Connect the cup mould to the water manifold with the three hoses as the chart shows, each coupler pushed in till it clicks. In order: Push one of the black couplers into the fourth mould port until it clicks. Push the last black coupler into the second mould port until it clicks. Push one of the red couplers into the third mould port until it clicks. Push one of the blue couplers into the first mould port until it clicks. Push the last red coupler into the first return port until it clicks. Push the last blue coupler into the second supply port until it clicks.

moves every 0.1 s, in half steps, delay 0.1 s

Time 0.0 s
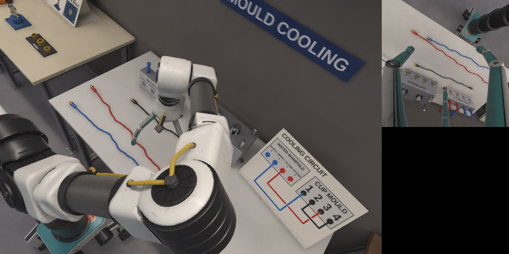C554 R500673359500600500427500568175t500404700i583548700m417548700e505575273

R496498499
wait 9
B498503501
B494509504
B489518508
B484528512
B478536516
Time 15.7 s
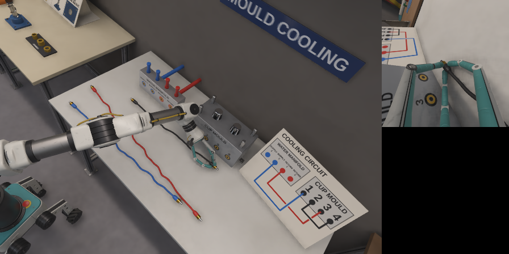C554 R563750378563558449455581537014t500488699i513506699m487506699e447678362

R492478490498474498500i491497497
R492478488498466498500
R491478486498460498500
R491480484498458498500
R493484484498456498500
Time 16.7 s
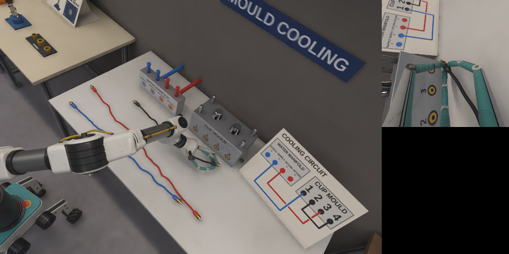C554 R564743375584554492446584506014t500488698i513506699m486506699e446657324

R496494481499456496500
R496494481501454496500
R496496481501454496500e491516428
R498500481501454496500e489504455
R498500479501456496500m510498497e491480502
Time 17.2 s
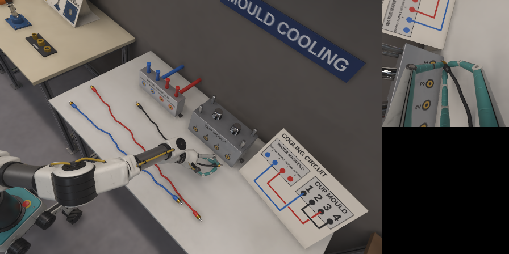C554 R564743372583552521450586487014t500488698i513506699m486506699e443658306

R503496478503456495500e492454564
R505490479504456493500e499454598
R503490484503456495500e510480594
R504494491503456497500t500501500e520516568
R507500495502458498500e528544539
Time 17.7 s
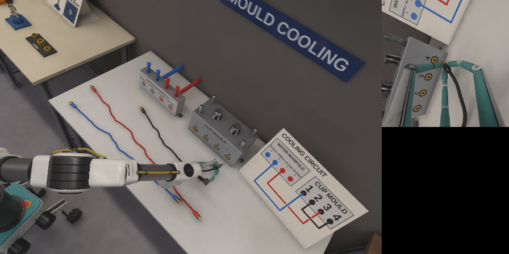C554 R565742370573548548460588473014t500488698i513506699m486506699e442651318

R512502501502464500500
R513500507502472498500
R512500511502480498500
R510502512i492498498
R508498512
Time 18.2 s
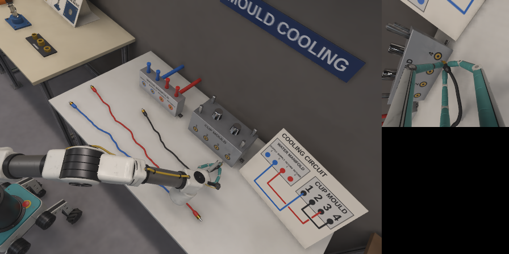C554 R568743372560547565468588466014t500488699i513506699m486506699e447660322

R502496509
R501496504i491497497
hold
hold
hold
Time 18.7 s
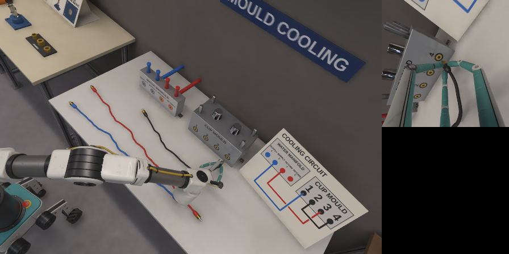C554 R569743374560546565468589466014t500488699i513506699m486506699e448661323

hold
R501492506495498503500
R507490514491496504500
R510492521493496505500
R510496521495498503500
R509496514
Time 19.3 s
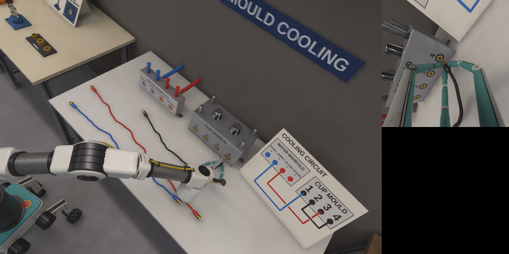C554 R571743376557550565467586462014t500488699i513506699m486506699e449663330

R509494514
R507496514
R510496512
R508496512
R508494512
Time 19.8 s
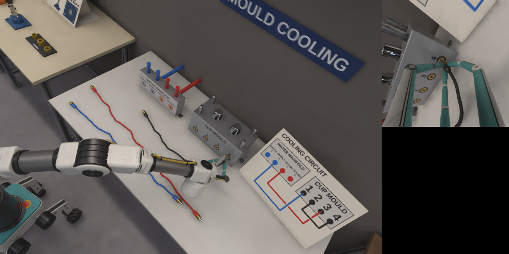C554 R574743379557551564466586462015t500488699i513507699m487507699e450667334

hold
hold
Rm510496497
hold
hold
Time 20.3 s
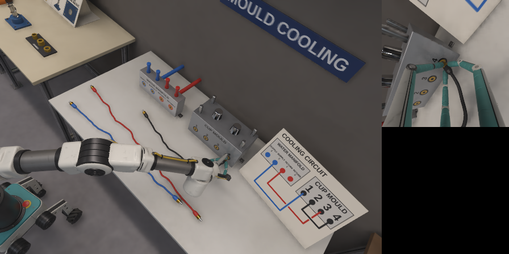C554 R575743380557551564466586462014t500488699i512506699m487508699e450668335

R494496499503500497500i496499499m505498499
R489498494505502495500t500500501i500500501m500500501
R481500484508502493500t500499500i501500500m499500500
R471504473508502493500t500498500i501501500m499501500
R464506468508500493500t500497499i502501499m499501499
R465506472505500495500t500497500i503502500m498502499
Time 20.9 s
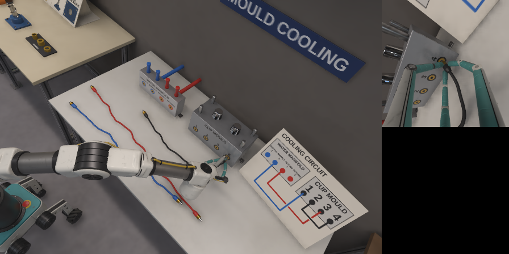C554 R573744377560546566469589466018t500487699i514507700m484508700e449665326

R473502482503500497500t500496500i503502500
Rt500496501i502502500
hold
Rt500501501i497499500m502499500
Rt500505500i496498500m504498500
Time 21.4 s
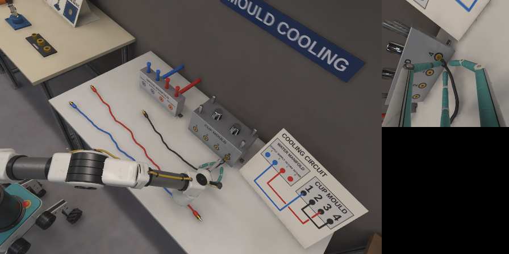C554 R570745374561544566471590467026t500481699i517509699m483510699e448663322

Ri496498500
Rt500505500i496498500m504498500
Rt500505500i496498500m504498500
Rt500505500i496498500m504498500
Rt500505500i496498500m504498500
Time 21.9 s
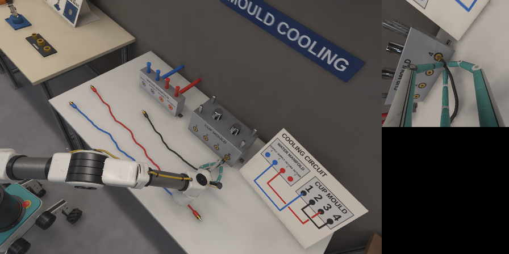C554 R569745374561544566471590467011t500489700i511506699m488507699e448663322

Rt500505500i496498500m504497500
Rt500505500i496498500m504497500
Rt500506500i495497500m505497500
R498496502t500502499i494496499m506496499
R501492504m507495499
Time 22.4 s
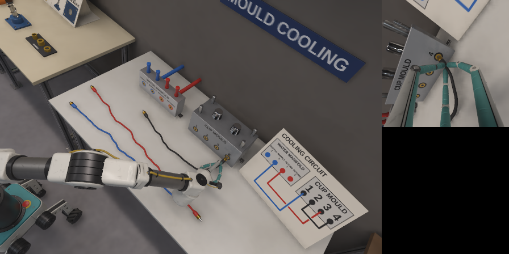C554 R569745374561544566471590467007t500493701i508506701m490507701e448663322

R506488510t500507498i493495497m507495497
R511484515t500512496i487492494m513492494
R514482519t500510497i488492495m512492495
R516484522i489491495
R516486522t500508497
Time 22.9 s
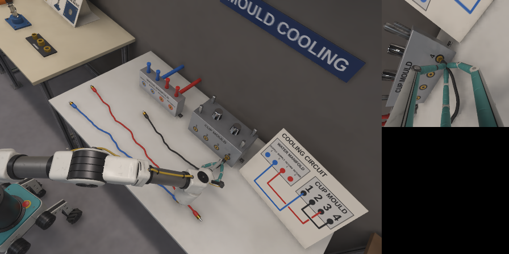C554 R571743375560544566470590467005t500497699i507507700m491509700e449664325

R517486524
R515490524
R503496513
R492502498
R486504491
